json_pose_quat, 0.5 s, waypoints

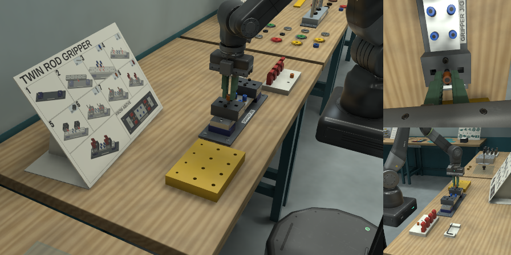R 410 252 110, 0 0 -100, -100 -1 0, 13. Base. Camera 53 1173 616, 39 -75 -53, -88 -47 1
{"arm": {"position": [0.410, 0.252, 0.110], "rotation": [0.000, 0.709, -0.705, -0.001], "gripper": 0.013}, "base": [0.000, 0.000, 0.000]}

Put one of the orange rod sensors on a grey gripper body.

{"arm": {"position": [0.409, 0.251, 0.103], "gripper": 0.000}}
